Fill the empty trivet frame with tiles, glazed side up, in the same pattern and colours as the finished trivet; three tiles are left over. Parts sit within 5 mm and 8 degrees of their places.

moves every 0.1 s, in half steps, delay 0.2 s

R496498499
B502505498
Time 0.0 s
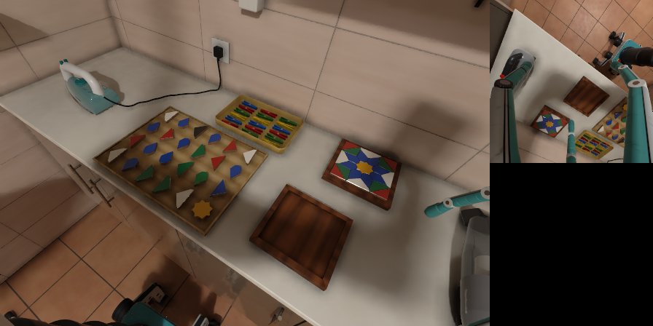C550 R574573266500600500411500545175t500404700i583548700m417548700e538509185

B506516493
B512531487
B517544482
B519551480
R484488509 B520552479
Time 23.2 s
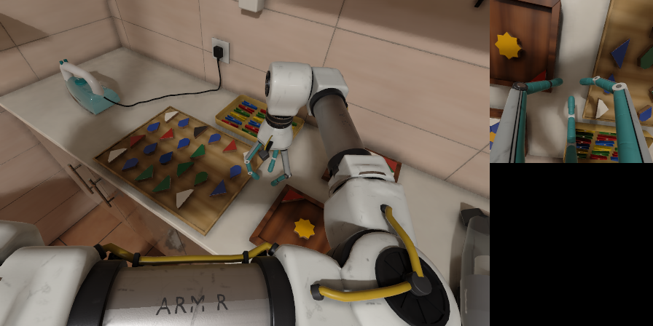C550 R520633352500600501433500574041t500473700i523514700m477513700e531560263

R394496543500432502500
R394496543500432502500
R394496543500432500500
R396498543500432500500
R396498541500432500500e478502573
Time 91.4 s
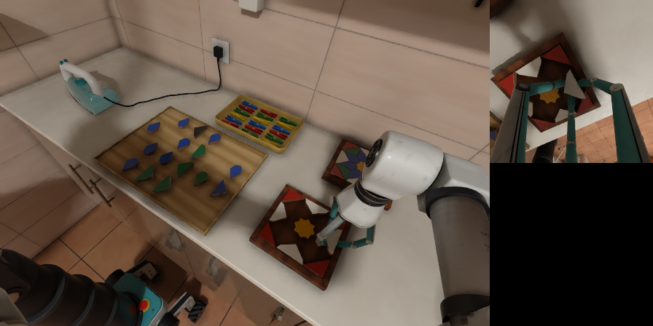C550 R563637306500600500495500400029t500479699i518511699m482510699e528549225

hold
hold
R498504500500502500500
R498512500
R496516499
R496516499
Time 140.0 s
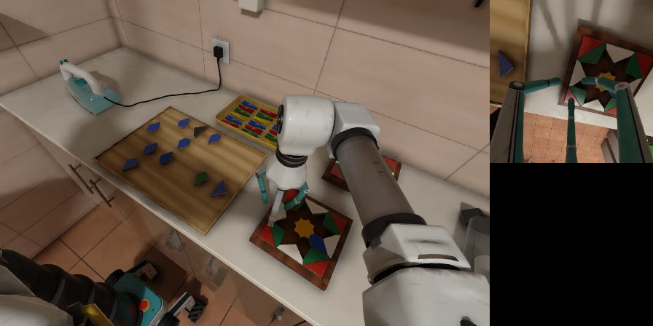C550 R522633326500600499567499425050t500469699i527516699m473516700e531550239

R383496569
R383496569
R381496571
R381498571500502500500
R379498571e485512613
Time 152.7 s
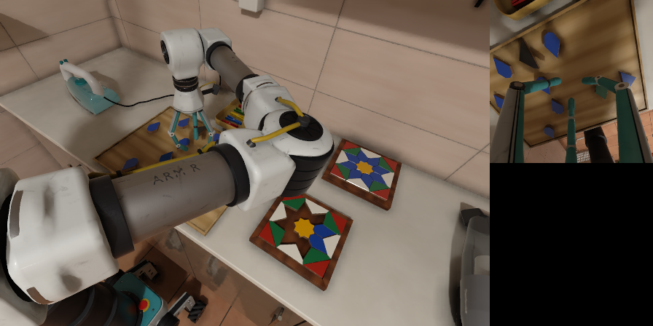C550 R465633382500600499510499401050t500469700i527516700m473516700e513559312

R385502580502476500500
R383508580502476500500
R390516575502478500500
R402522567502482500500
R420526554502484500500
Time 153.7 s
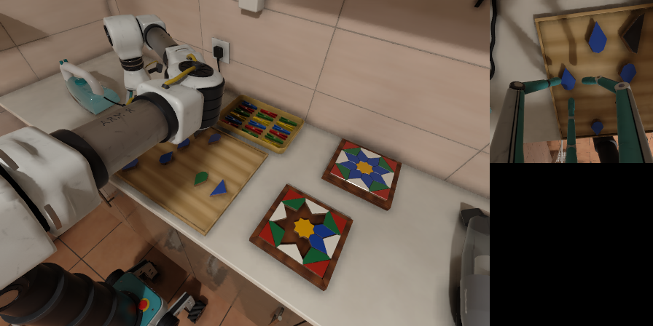C550 R425639410500600499537499407050t500469700i527516700m473516700e479562340

hold
hold
hold
hold
hold
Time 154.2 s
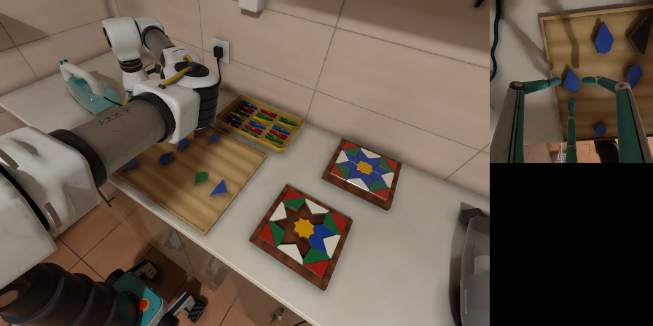C550 R425640411499600500538500407050t500469700i527516700m473516700e479562340

R498500498
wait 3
R496508499
R496518497
R496524497
R498524498t500503500i497498500m503498500
R498520500t500505500i496497500m505497500
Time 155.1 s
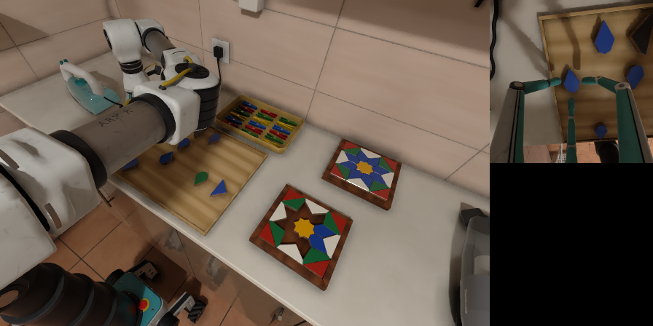C550 R425643410500600500538500407050t500469700i527516700m473516700e479564340

R498516500t500505500i496497500
Rt500505500i495497500m505497500
Rt500505500i495498500m505497500
Rt500505500i495498500
Rt500502499i497498499m503498499
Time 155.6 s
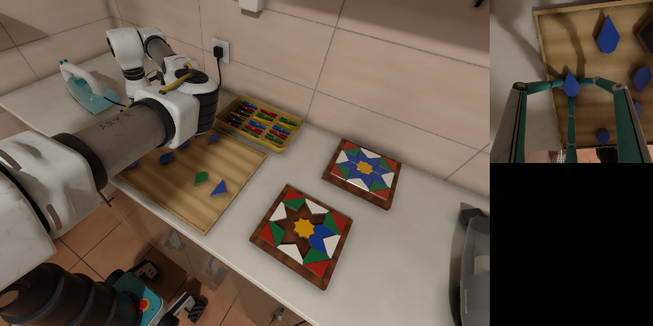C550 R425646410499600500538500407036t500476700i522513700m479512700e479565340

Rt500506498i492495497m508496497
R498496500
R498482500
R500466498500502500500
R510450490
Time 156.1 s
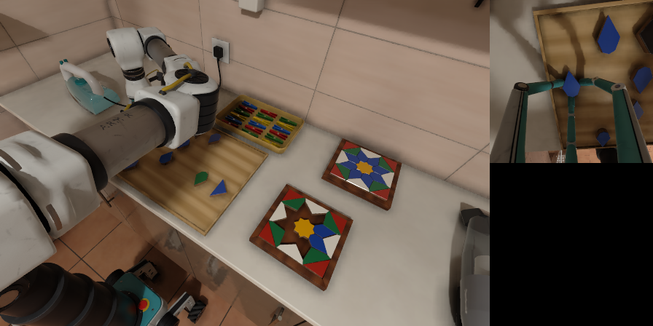C550 R425645410500600500538500407035t500477699i521512699m480511699e479565340

R526446481500504500500m507497498
R549448465500506500500
R568456452500508498500
R587470437498510500500
R599480429498510500500
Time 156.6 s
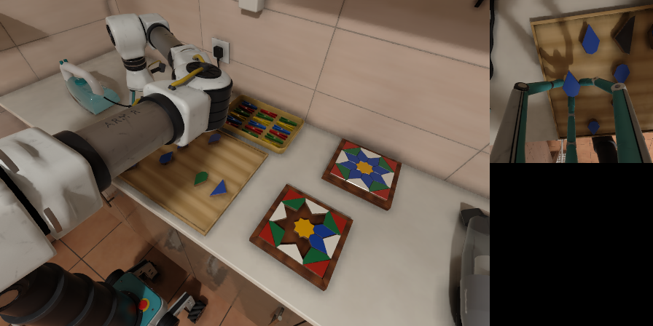C550 R432635405500600500534500406035t500477699i521512699m480511699e488560335

R606490424498512500500
R606494423500512500500
R606498423498512500500
R608498423498512500500
R610496423498512500500
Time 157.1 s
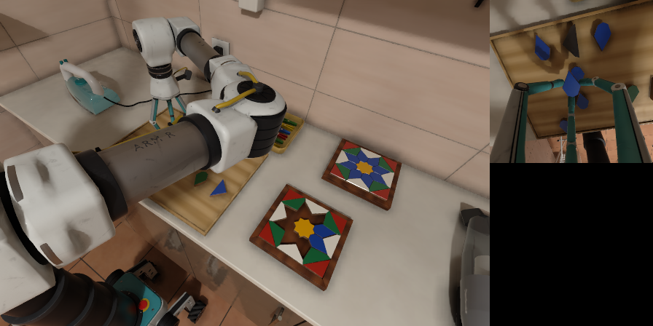C550 R458633388500600500525500403035t500477699i521512699m480511699e509559317

R610496425498512500500
R608496425498512500500
R608498425498512500500
R608498425498512500500
R610498423498510500500
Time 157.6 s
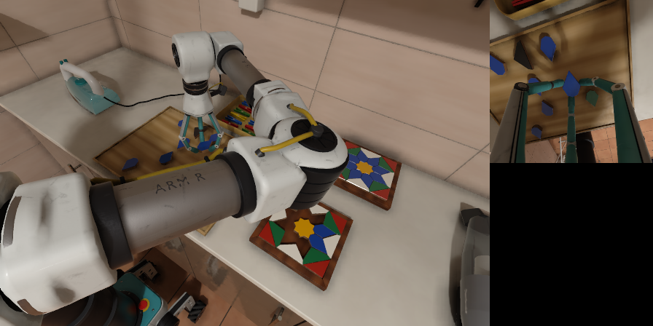C550 R481633373499600500517500401035t500477699i521512699m480511699e523558295

R610498425498510498500
R610498425498512498500
R608498425500512498500
R610496425500512500500
R610496423500512500500
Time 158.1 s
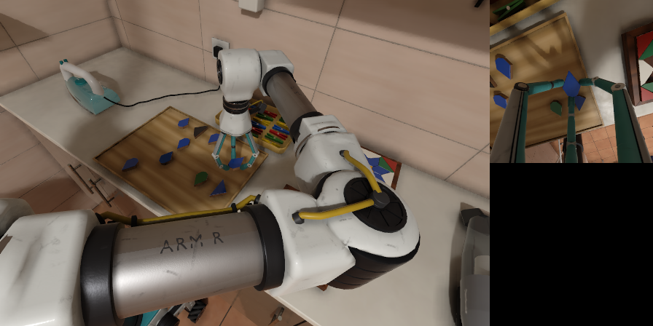C550 R506633357500600499509500400035t500477699i521512699m480511699e531556272

R610496423498512500500
R608498423498512500500
R608498425500512498500
R608500425500512498500
R608504425500512498500e495484430
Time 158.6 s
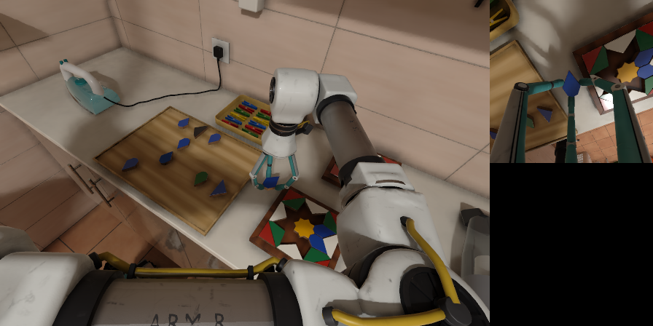C550 R530633340499600499500499400035t500477699i521512699m480511699e532554252

R601510430500510498500
R589514438500510498500
R571516448500508500500
R554516461500506500500
R535512474
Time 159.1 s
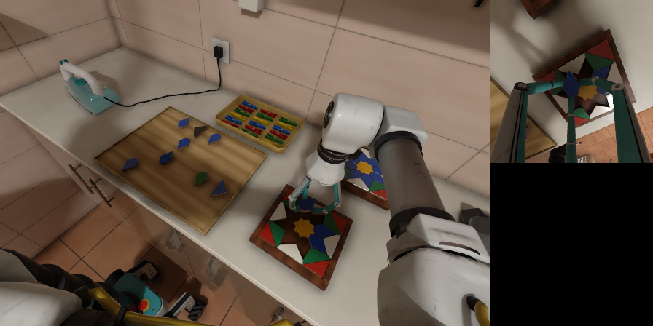C550 R553636325499600500491500400035t500477699i521512699m480511699e531552239

R519508487500502498500
hold
R498500498
hold
hold
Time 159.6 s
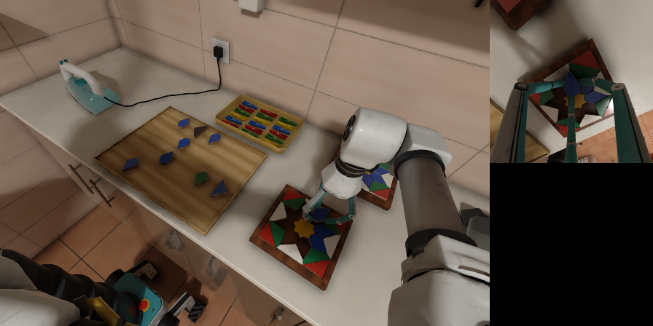C550 R557638322500600500490500401035t500477699i521512699m480511699e531552238

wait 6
R496500499
R496504499
R498508500
R498508500
R498508500
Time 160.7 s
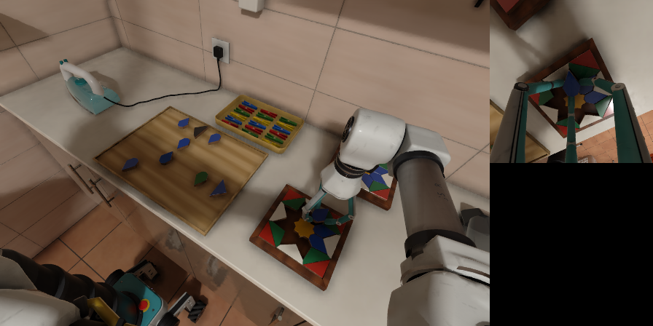C550 R557639322500600500490500401035t500477699i521512699m480511699e531552238

R496506499
hold
R496500499
hold
hold
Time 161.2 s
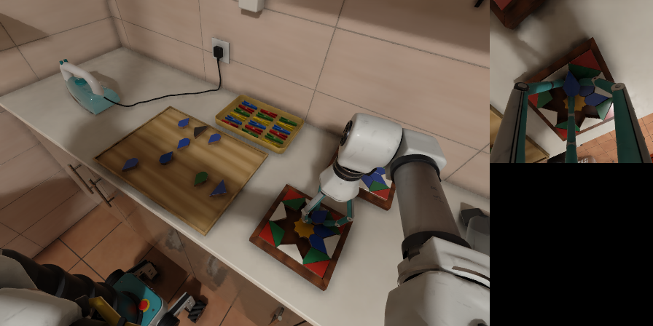C550 R557641322500600500490500401035t500477699i521512699m480511699e531553238

hold
Rt500502499i496498499m503499499
R498494502t500501500i500500501m500500501
Rt500499500i501500500m499500500
R498492500t500498500i501501500m499501500
R496490499t500497500i502501499m498501499
R496484499t500497500i502501500m498502500
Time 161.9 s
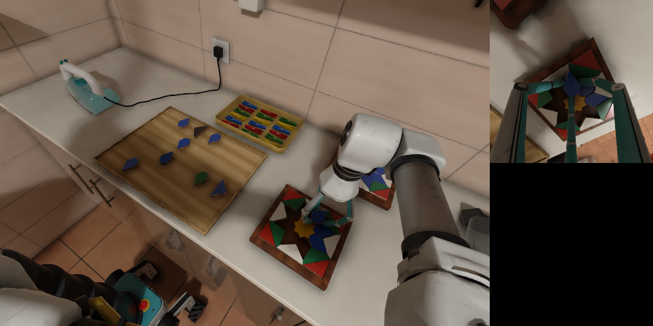C550 R558640322500600500490500401037t500476699i523513700m479512700e531553238

R496482499t500497500i502501500m497502500
R498480500
Rm498501500
Rt500499500
R496496499
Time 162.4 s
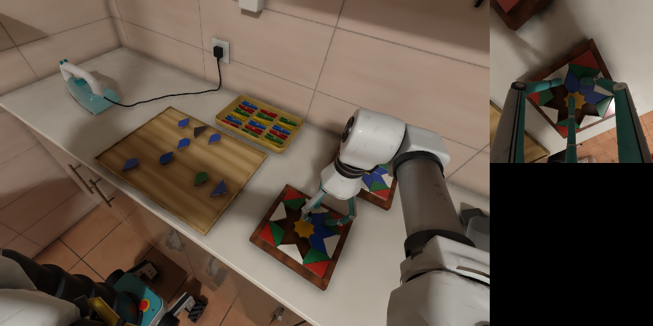C550 R558637322500600500490500401045t500471699i525514700m475515700e531552238

hold
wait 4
R486488510t500498500i502501500m498501500
R471478523500498500500
R451474542500494500500i502501500
R434476557500492500500
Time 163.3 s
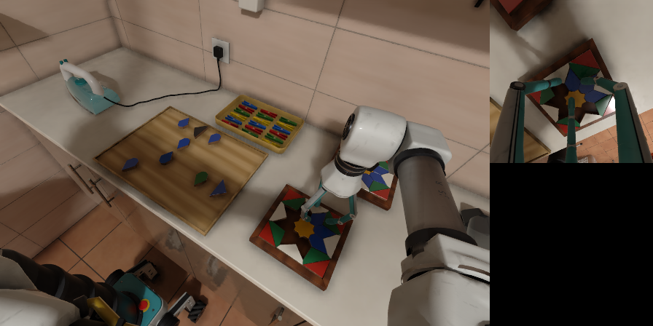C550 R556636324500600500490500400048t500469699i526515700m474516700e531552238

R419482570500488500500
R409486582500488500500
R402492587500486500500e505506578
R400496589500486500500
R400496589500486500500
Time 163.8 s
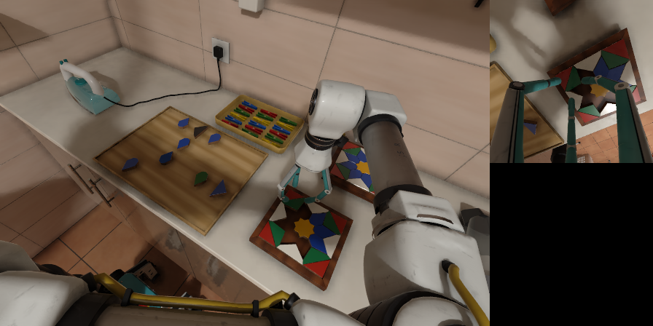C550 R539633339500600500498500400050t500469699i527515700m473516700e532553251

R400496587500488500500
R400496587500488500500
R398496586500486500500
R396498586500486500500
R398498586500486500500
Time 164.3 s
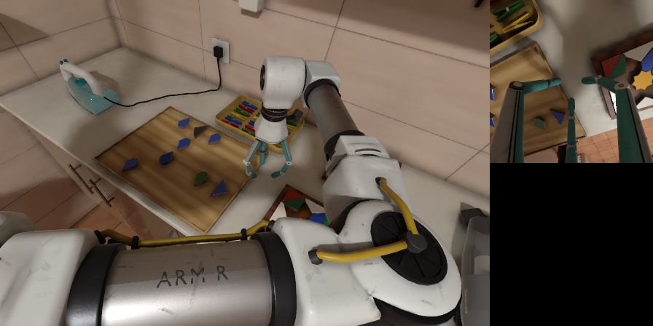C550 R515633360500600499510499400050t500469699i527515700m473516700e531555271

R398498586500486500500
R398496588502486500500
R398496588502486500500
R398498588502488500500e455500599
R400498587500488500500
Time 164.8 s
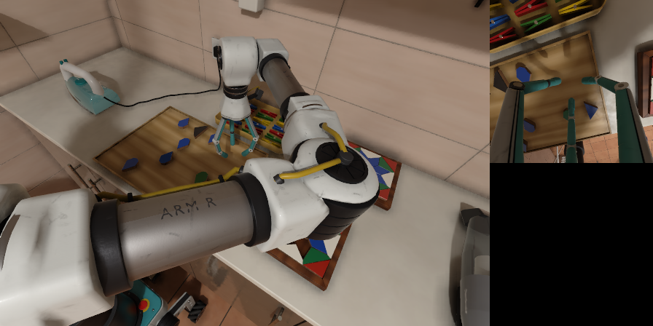C550 R493632380500600499520499402050t500469699i527515700m473516700e524558294

R398498586500486500500
R400498587500486500500
R400498589502486500500
R402502589502486500500
R402506587502486498500
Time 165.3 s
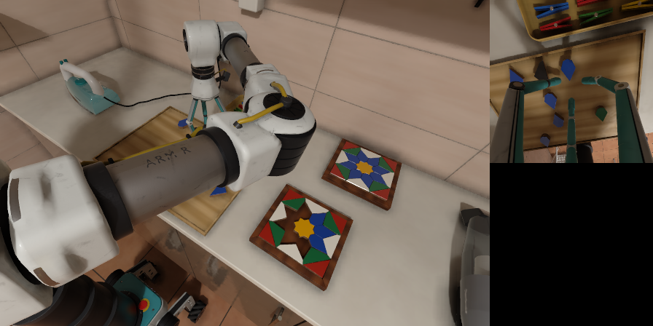C550 R474633397500600499529499404050t500469699i527515700m473516700e510557317

R408514578502488498500
R418520570502490498500
R435526555502492500500
R449526543502492500500
R467522526
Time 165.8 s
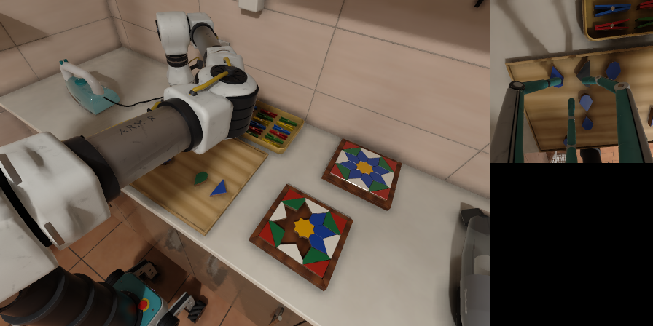C550 R454637415500600499538499407050t500469699i527515700m473516700e492559333

R479516514
hold
R496502501
hold
hold
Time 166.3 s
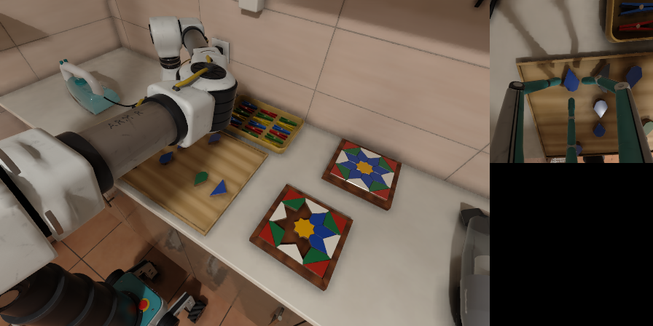C550 R451640418500600500539500408050t500469699i527515700m473516700e487560336

R496508501
R496518501500498500500
R496524501
R496524499t500503500i497498500m502498500
R496520497t500505500i495497500m504497500
R498514498m504497500
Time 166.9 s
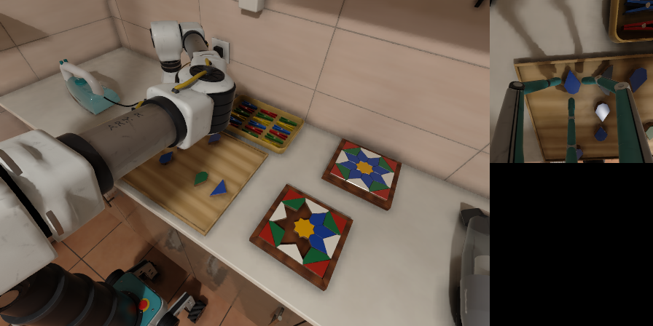C550 R451644418499600499540500408047t500470699i526515700m474515700e486562337

R498508500t500505500i495497500m505498500
Rt500505500i495497500m504498500
Rt500505500i495497500m504498500
Rt500501500i498499499m501499500
Rt500504499i493496498m506496498
R498496500t500505498i491495497m508496497
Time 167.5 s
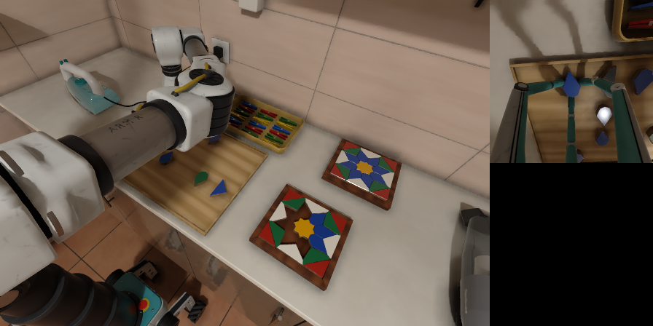C550 R451646418500600499540500408036t500477700i521512700m478512700e485563336

R498482500
R500464498t500504499i493496498m506497498
R510450488t500503499i494497498m505498499
R523444474500498500500i493497498
R543448457500496500500
R562456443500494500500
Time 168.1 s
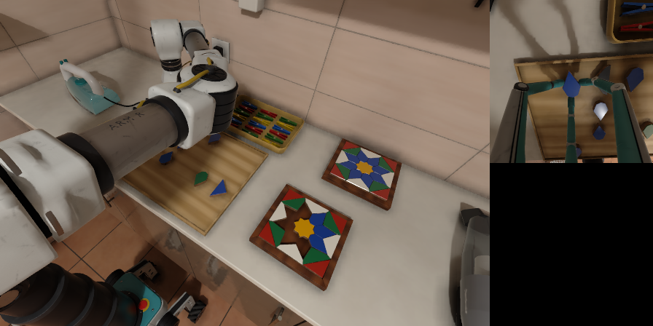C550 R453638416500600500541500409035t500477699i521512700m479512699e489560335

R579468426500494500500
R589480415498492500500
R594488410498492500500
R595494408498492500500
R595498408498492500500
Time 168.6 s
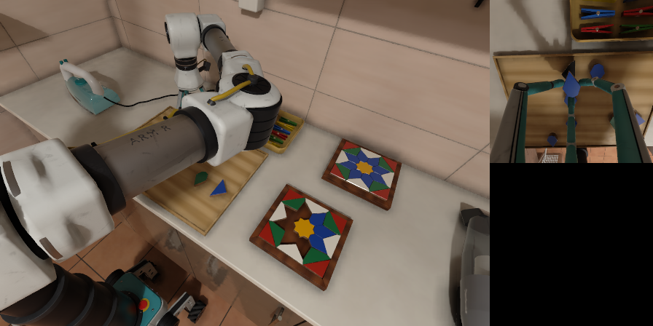C550 R472633399500600500546500411035t500477699i521512700m478512699e507557320

R595500408498492500500
R593498408498490500500
R593496406498490500500i494496498m507498498
R593496406498490500500
R595496408500492500500
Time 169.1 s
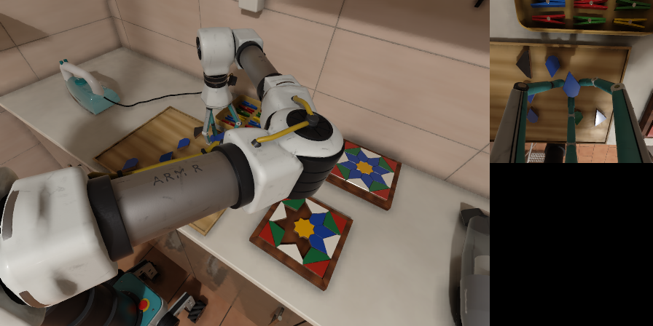C550 R494633379500600500552500414035t500477699i521512700m479512699e523556298

R595496408500492500500
R595496408500492500500
R597496407498492500500
R597498408498492500500
R597498408498492500500
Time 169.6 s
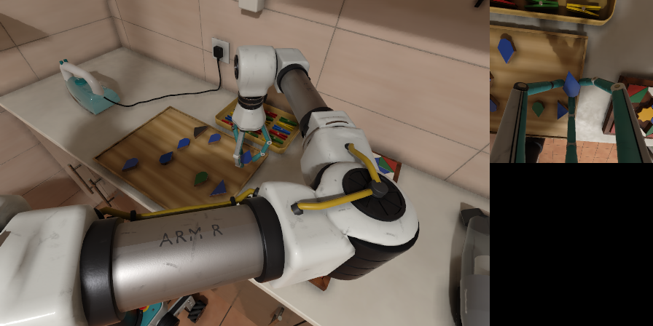C550 R513632361500600500556500417035t500477699i521511700m479512699e531555273

R595498408498492500500
R597500408498492500500
R595504408498492500500
R589508415500492500500
R580512424500492500500t500503500i492497498m505498499
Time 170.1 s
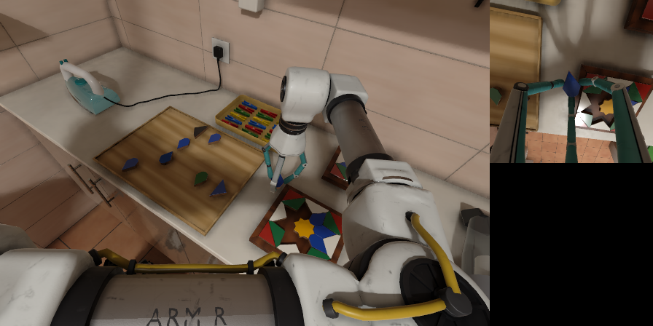C550 R538633339500600499562500422035t500477699i521511700m479512699e533553252

R563514439
R547514454500496498500
R530512471
R516510483
hold
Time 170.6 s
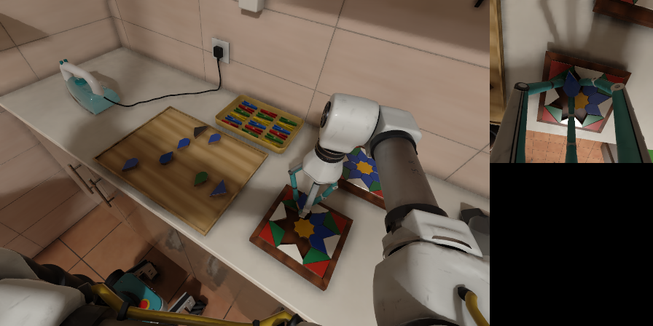C550 R550637328500600500565500424035t500477699i521512700m479512699e532552241

R498500498
R498496500500498500500
hold
hold
hold
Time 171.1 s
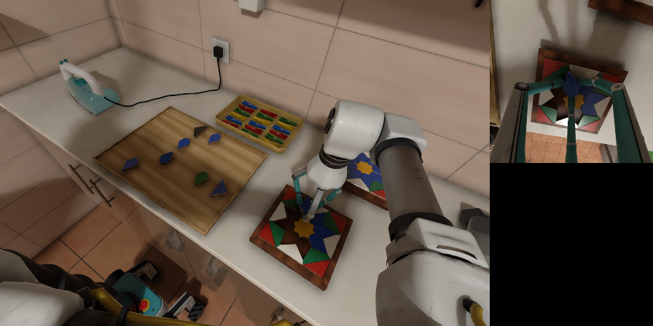C550 R551637327500600500565500424035t500477699i521512700m479512699e532553241

R496502499
R496508499
R496512499
R496510499
R496508499
R496506499
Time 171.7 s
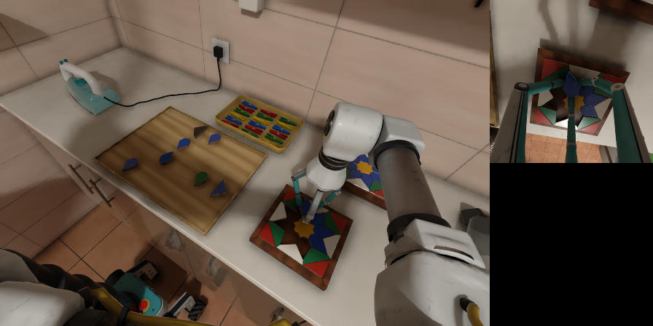C550 R551640327500600500565500424035t500477699i521512700m479512699e531553241

R496504499
R496502499
hold
hold
R496498497t500502499i497498499m503499499
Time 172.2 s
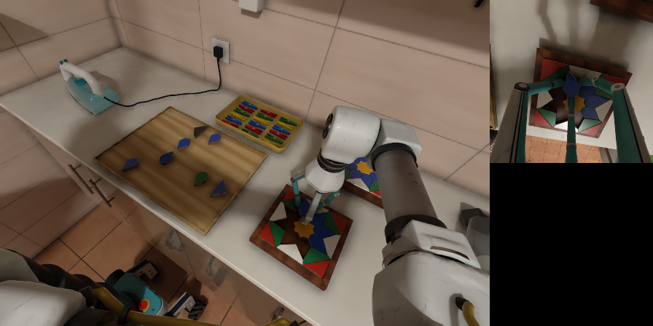C550 R551641327500600500565500424035t500477699i521512700m479512699e531554241

R496496497t500499500i499500500m500500501
Ri501501500m499501500
R498492500t500498500i501501500m498501500
R498488500t500498500i502501500
R498484502t500497500i502501500m498501500
R496482499t500496500i503502500m497502500
R496482499t500496500
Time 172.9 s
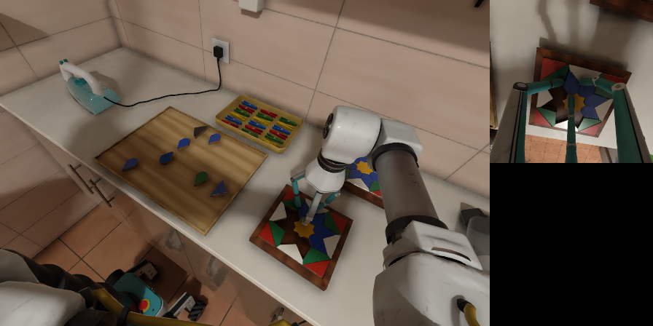C550 R551639327500600500565500424041t500474699i523513700m476513700e531553241

R496486499
hold
hold
hold
R482486507t500499500i502501500m499501500e501494504
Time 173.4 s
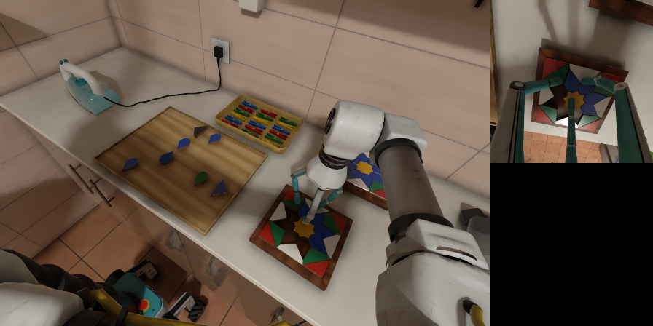C550 R550637327500600500565500424047t500470699i526515700m474515700e531553241

R463476513e502488509
R436472526t500499500
R414476535
R394484545
R380488553
R371492557
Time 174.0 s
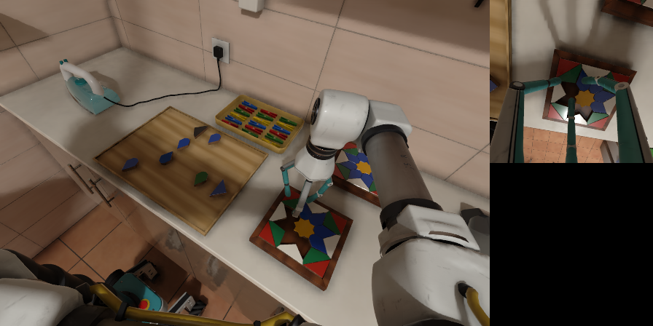C550 R539634332500600500565500424050t500469699i527516700m473516700e532551244

R367494558
R367496556
R367498556
R370498555e494510584
R370498555
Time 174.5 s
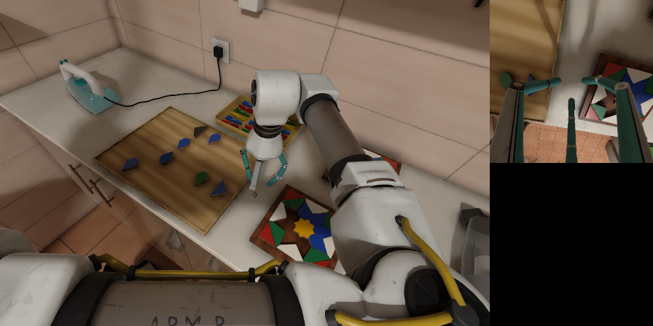C550 R509633345500600500565500424050t500469699i527516700m473516700e532554260

R371496555
R371496555
R370496555
R368498554
R368502554
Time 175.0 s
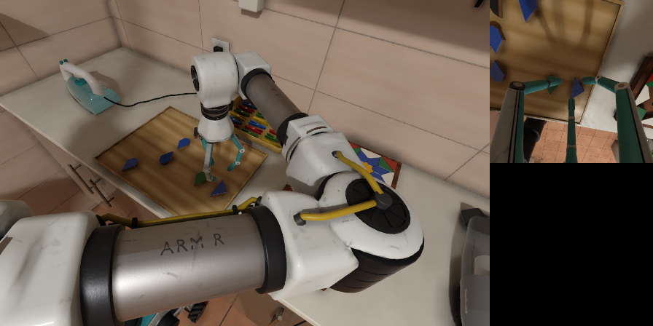C550 R484632356500600499565499424050t500469699i527516700m473516700e528557283

R370508555
R378516552
R389522546
R411526538
R432526528
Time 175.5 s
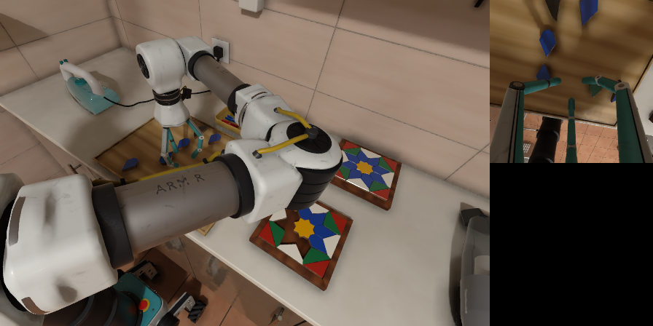C550 R456634368500600499565499424050t500469699i527516700m473516700e516562307

R456522518
R472516509e487502516
R485508503e495500505
hold
hold
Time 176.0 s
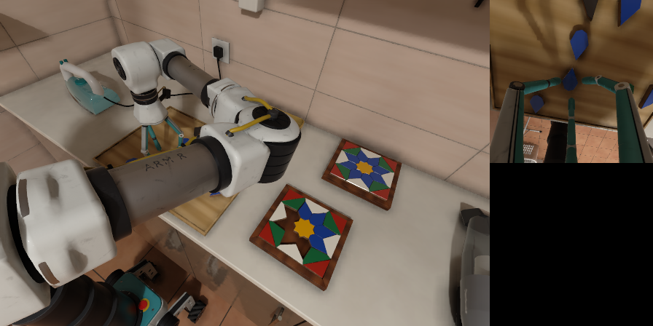C550 R444640373500600499565499424050t500469699i527516700m473516700e510564315

hold
hold
hold
R498508500
R500516500
R500524500
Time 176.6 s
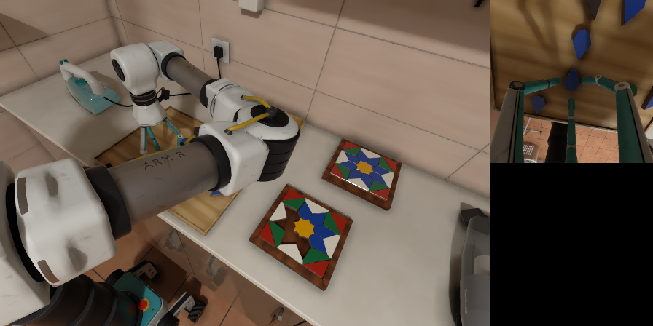C550 R444641373500600500565500424050t500469699i527516700m473516700e510564314

R500524500t500503500i497498500m502498500
R498522500t500505500i495497500m504497500
R496516499m504497500
R496508499t500505500i495497500m505498500
Rt500505500i495497500m505498500
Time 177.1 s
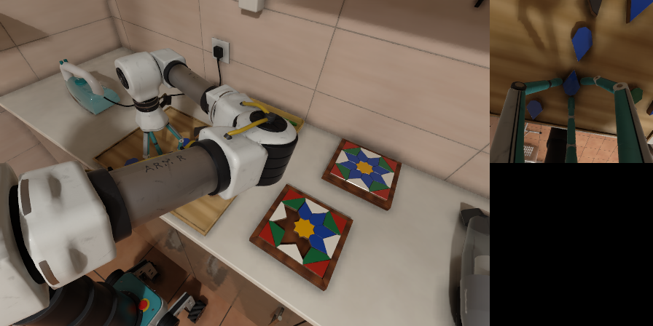C550 R444645373500600500565500424041t500473699i523513700m476513700e510567314

Rt500505500i495497500m504498500
Rt500499500i500500499m500499500
Rt500504498i494496497m505496498
Rt500506498i491495497m507495497
Ri493496498m506497498
R498498500t500505499i495497499m505498499
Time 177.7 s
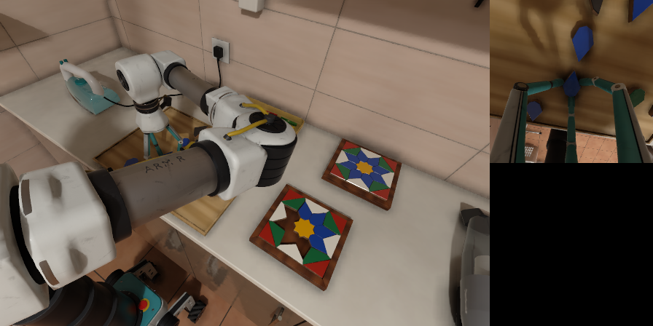C550 R444646373500600500565500424036t500475699i521512699m479512699e510567314

R498500500i495496499
Rm505497499
hold
hold
R498482500
R500466498
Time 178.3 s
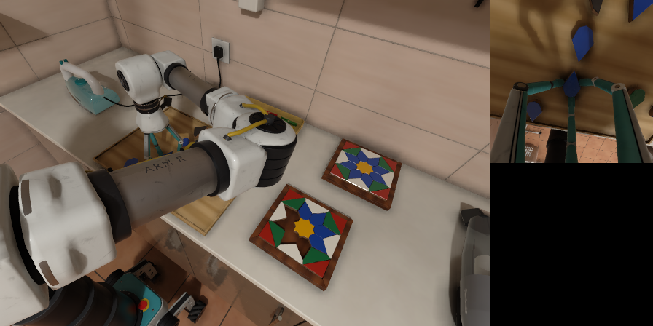C550 R444646373500600500565500424035t500476699i521512699m480512699e510567314

R512450492500496500500
R527446485500490500500
R550448473500482500500
R573456461500476500500
R591468450500470500500
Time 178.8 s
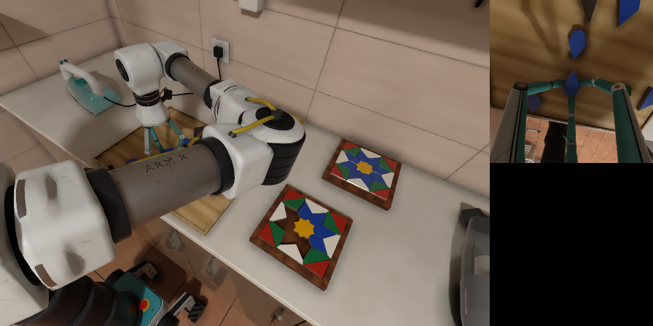C550 R449637371500600500569500428035t500476699i521512700m480512699e514562310

R604478444500466500500
R611488442498464500500
R615494440498464500500
R617498441498464500500
R617498441500462500500
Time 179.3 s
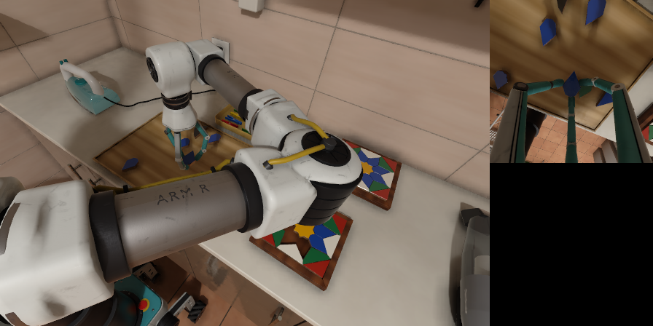C550 R472633360500600500585500447035t500476699i521512700m480512699e526557289

R615498440500462498500
R615496440500462498500
R615498440498462498500
R615498440498462500500
R613498440498462500500e506480403
